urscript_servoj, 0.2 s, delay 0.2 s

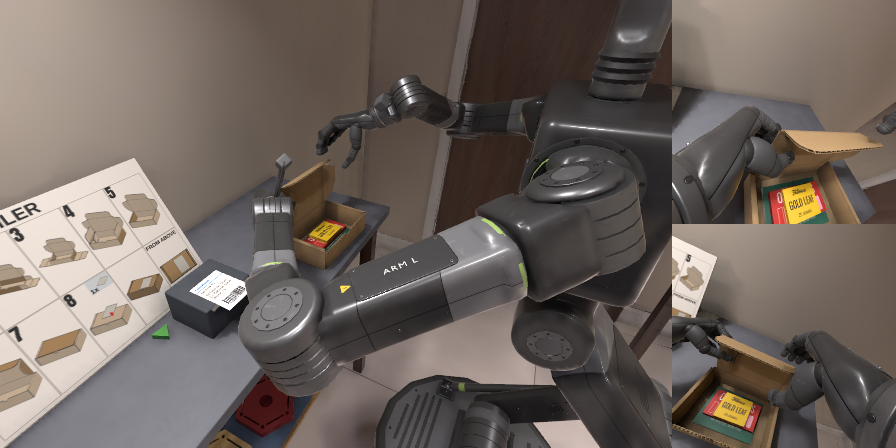R joints 66 41 -58 125 34 -82 76, 497 -96 1017, 26 27 -93, 96 -4 26, 58, tips 15 13 124, 21 85 125, 4 86 125, -12 87 122, -28 93 108. L joints 65 40 -77 93 66 -20 77, 562 19 928, -3 -87 -49, -100 0 5, 2, tips 16 -35 123, 22 -51 125, 4 -52 125, -12 -53 120, -27 -52 108. Torso joints 285. Base. Camera 97 631 1364, 40 -74 -55, -88 -48 1
servoj([1.1456, 0.7234, -1.0117, 2.1812, 0.5875, -1.4390, 1.3217]) # right
rq_move(102) # right
set_thumb([0.015, 0.013, 0.124]) # right
set_index([0.021, 0.085, 0.125]) # right
set_middle([0.004, 0.086, 0.125]) # right
set_ring([-0.012, 0.087, 0.122]) # right
set_little([-0.028, 0.093, 0.108]) # right
servoj([1.1355, 0.7006, -1.3481, 1.6247, 1.1513, -0.3567, 1.3384]) # left
rq_move(250) # left
set_thumb([0.016, -0.035, 0.123]) # left
set_index([0.022, -0.051, 0.125]) # left
set_middle([0.004, -0.052, 0.125]) # left
set_ring([-0.012, -0.053, 0.120]) # left
set_little([-0.027, -0.052, 0.108]) # left
set_torso([0.285])
set_base([0.000, 0.000, 0.0000])

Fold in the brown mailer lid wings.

servoj([0.9932, 0.9891, -0.8669, 2.1174, 0.8831, -1.0328, 1.2322]) # right
rq_move(150) # right
set_thumb([0.015, 0.020, 0.124]) # right
set_index([0.021, 0.074, 0.125]) # right
set_middle([0.004, 0.074, 0.125]) # right
set_ring([-0.012, 0.076, 0.122]) # right
set_little([-0.028, 0.077, 0.109]) # right
servoj([1.1306, 0.6961, -1.3486, 1.6200, 1.1401, -0.3624, 1.3462]) # left
rq_move(255) # left
set_thumb([0.018, -0.064, 0.110]) # left
set_index([0.019, -0.032, 0.116]) # left
set_middle([0.004, -0.043, 0.121]) # left
set_ring([-0.012, -0.050, 0.119]) # left
set_little([-0.025, -0.049, 0.107]) # left
set_base([0.000, 0.000, 0.0001])
